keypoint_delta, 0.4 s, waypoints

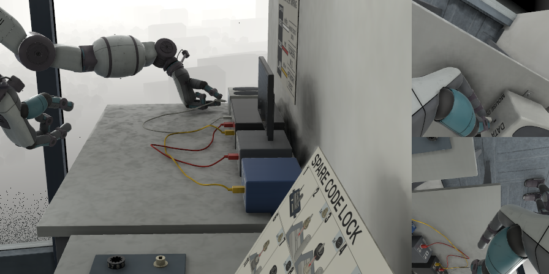R -295 337 1184, 59 9 80, -19 98 3, 12, tips 22 35 153, 23 81 155, 9 55 92. L 29 513 2004, 87 16 -46, 18 -98 0, 0, tips 25 -43 154, 25 -67 156, 9 -55 79. Base. Camera 556, 0 31 95, 100 1 0

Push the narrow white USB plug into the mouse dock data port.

R500500500501496500499505501t500500500i500501500m500500500 L502501501501496501499505501t501491498i502508498m500500500 B500500500
